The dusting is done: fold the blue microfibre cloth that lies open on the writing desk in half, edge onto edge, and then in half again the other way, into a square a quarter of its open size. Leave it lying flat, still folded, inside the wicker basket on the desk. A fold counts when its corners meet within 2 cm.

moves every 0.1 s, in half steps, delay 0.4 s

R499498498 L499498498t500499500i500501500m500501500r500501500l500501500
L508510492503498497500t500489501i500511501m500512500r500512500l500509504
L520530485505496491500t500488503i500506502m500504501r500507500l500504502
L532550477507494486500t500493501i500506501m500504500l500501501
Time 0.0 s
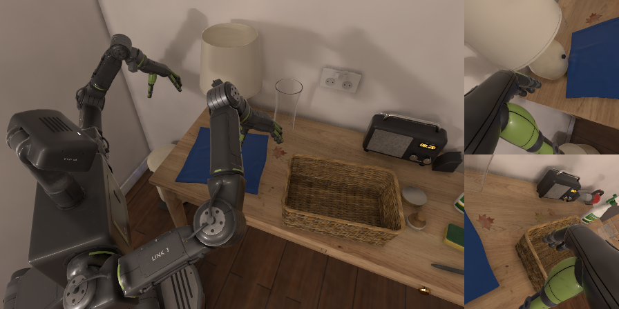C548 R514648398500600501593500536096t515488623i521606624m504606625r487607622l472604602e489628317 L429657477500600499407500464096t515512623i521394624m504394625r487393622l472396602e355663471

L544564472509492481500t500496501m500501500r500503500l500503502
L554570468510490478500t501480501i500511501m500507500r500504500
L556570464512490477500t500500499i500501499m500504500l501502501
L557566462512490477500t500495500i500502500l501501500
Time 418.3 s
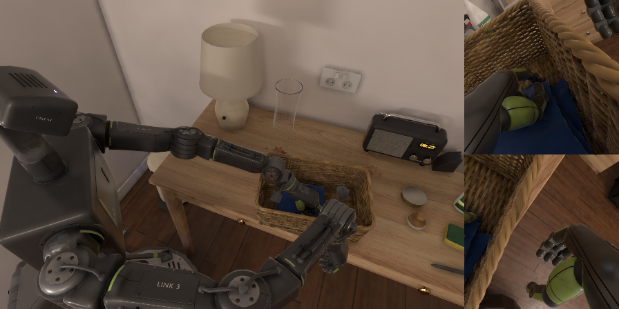C548 R554698332455586522578550463040t514519624i521574625m504575625r488575621l473577609e498632281 L556713367511597480404515523000t533422595i529390621m505459564r490462558l478462554e456657406

L492496492e502492499
L495496498
hold
hold
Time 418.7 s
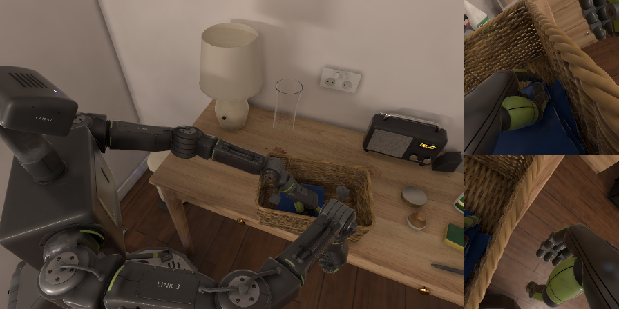C548 R554698332455586522578550463040t514519624i521574625m504575625r488575621l473577609e498632281 L555713365511597480404516523000t533422595i529390621m505459564r490462558l478462554e456657408

hold
hold
hold
L498496501
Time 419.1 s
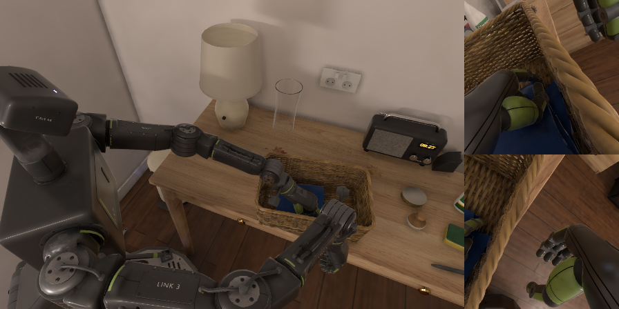C548 R554698332455586522578550463040t514519624i521574625m504575625r488575621l473577609e498632281 L554713364511597480404516523000t533422595i529390622m505459564r490462558l478462554e456656408

hold
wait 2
L496488502498500501500
L497482503496500502500
L501480513495500502500
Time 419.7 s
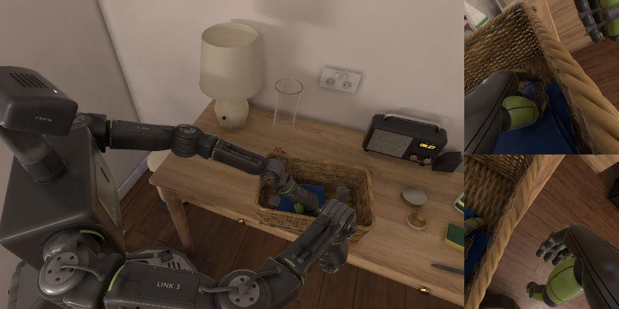C548 R554698332455586522578550463040t514519624i521574625m504575625r488575621l473577609e498632281 L555713364511597480404515523000t533422595i529390622m505459564r490462558l478462554e456656408

L505484517495500502500
L508492518496500502500
L505504515
L500508509498502501500
L497508503
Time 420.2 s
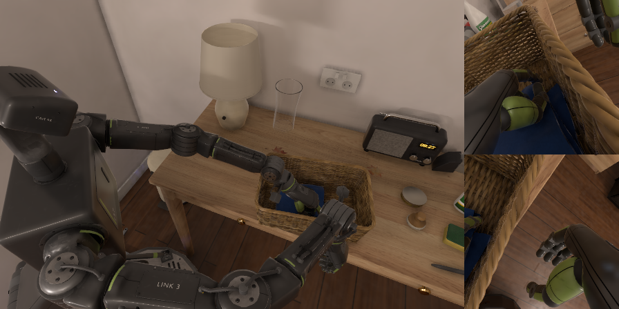C548 R554698332455586522578550463040t514519624i521574625m504575625r488575621l473577609e498632281 L555710366509597477404515522000t533422595i529390622m505459564r490462558l478462554e456655407

L496504500
hold
hold
hold
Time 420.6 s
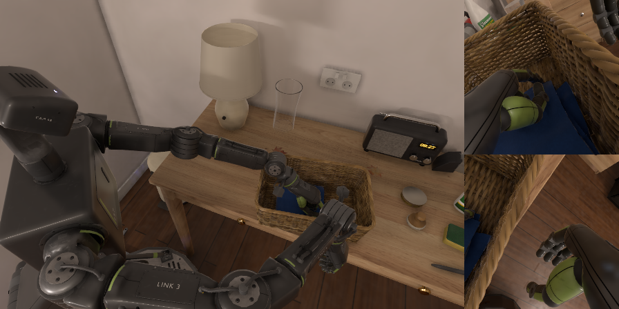C548 R554698332455586522578550463040t514519624i521574625m504575625r488575621l473577609e498632281 L557711368508597475404514523000t533422595i529390622m505459564r490462558l478462554e457655402

L494500501
L494504501
L494506501
L494506501
hold
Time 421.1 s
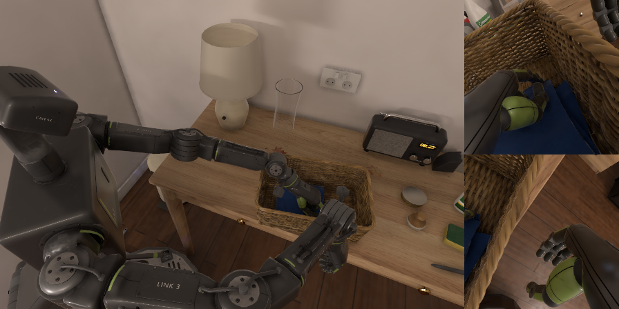C548 R554698332455586522578550463040t514519624i521574625m504575625r488575621l473577609e498632281 L557712368508597475404514523000t533422595i529390622m505459564r490462558l478462554e457655402

hold
hold
L490500498
L486500493
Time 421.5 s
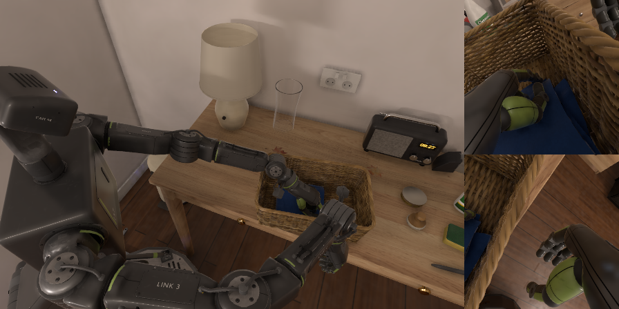C548 R554698332455586522578550463040t514519624i521574625m504575625r488575621l473577609e498632281 L557714368508596475404514523000t533422595i529390621m505459564r490462558l478462554e457656401

L485498491i500501500
L484498489
L484498489
L485498491
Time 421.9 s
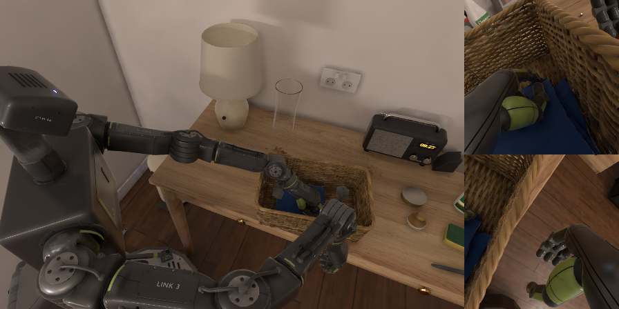C548 R554698332455586522578550463040t514519624i521574625m504575625r488575621l473577609e498632281 L556714367509596475404514523000t533422595i529389621m505459564r490462558l478462554e456657403

L489498496i500503501
hold
hold
hold
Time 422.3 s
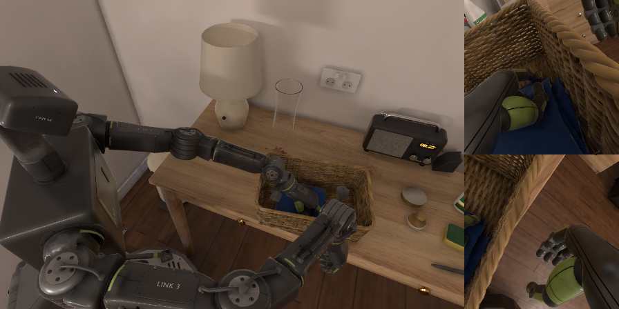C548 R554698332455586522578550463040t514519624i521574625m504575625r488575621l473577609e498632281 L555714365508596475404514523000t533422595i529389621m505459564r490462558l478462554e456658407

L492498506
L489498514i500503501
L488500518
L488498516i499503502
L488498516
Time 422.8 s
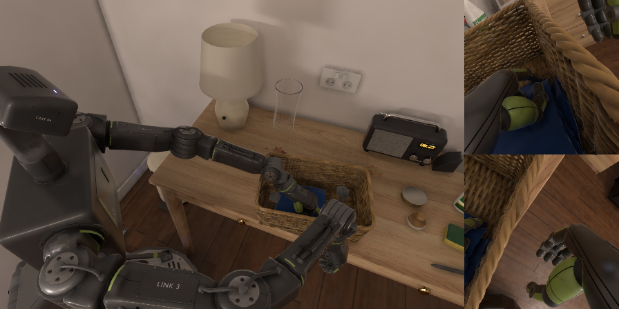C548 R554698332455586522578550463040t514519624i521574625m504575625r488575621l473577609e498632281 L554714365508596475404514523000t533422595i529389621m505459564r490462558l478462554e455658408

L488498516
L488500518i498504501
L489500516
L491500510
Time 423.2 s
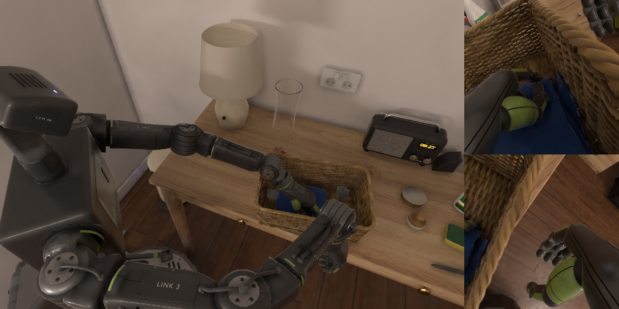C548 R554698332455586522578550463040t514519624i521574625m504575625r488575621l473577609e498632281 L552714368508596475404514523000t533422595i530389621m505459564r490462558l478462554e454658413

Li498503501
hold
L496498502i498503501
hold
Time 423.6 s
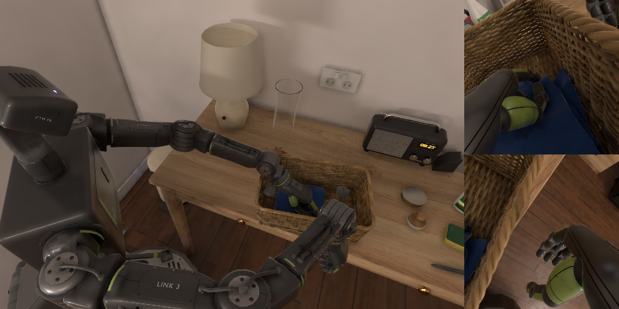C548 R554698332455586522578550463040t514519624i521574625m504575625r488575621l473577609e498632281 L551714371509596475404515523000t533422595i529391621m505459564r490462558l478462554e453659417

L496488502503498501500
L494476501504498500500
L496462500507498501500i499502501e504468509
L497452497507500501500i500499500
L498446496512500501500i501498499
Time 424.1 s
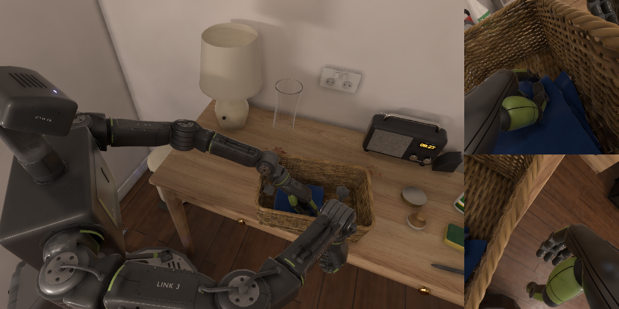C548 R554698332455586522578550463040t514519624i521574625m504575625r488575621l473577609e498632281 L551713371508597476404514523000t533422595i528391622m505459564r490462558l478462554e453658418

L501448497513498501500i501498499
L505452496512498501500
L507462497512500501500
L508472499509500500500
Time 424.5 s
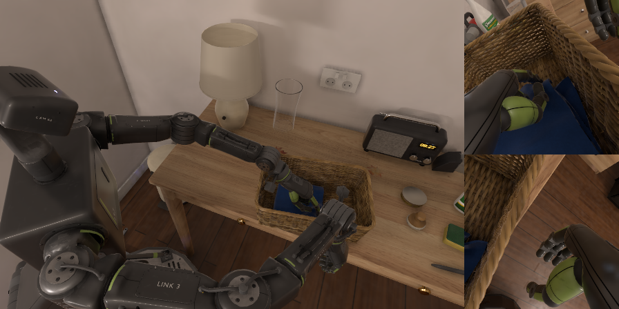C548 R554698332455586522578550463040t514519624i521574625m504575625r488575621l473577609e498632281 L551703372508598483403512523000t533422595i528391622m505459564r490462558l478462554e454651420

L504480500504500500500
L501488502503500501500
hold
hold
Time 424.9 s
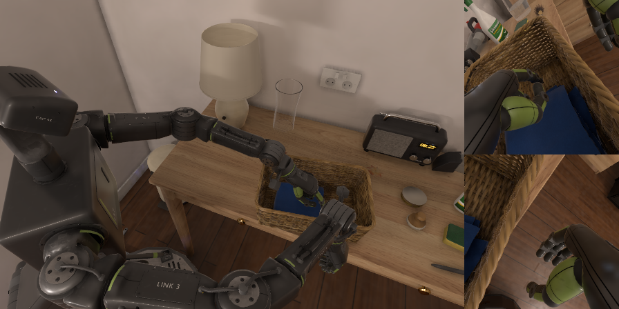C548 R554698332455586522578550463040t514519624i521574625m504575625r488575621l473577609e498632281 L553697371507599490403509523000t533422595i528391621m505459564r490462558l478462554e457646416

hold
Lt500502502m500500501
Lt499516516i498500501m500502512r500502504l501501501
Lt494543529i495502502m499490541r500501529l502505514
Lt489568528i494503503m499459557r498480555l500493542
Lt486571514i495504502m498436546r497436556l495459552
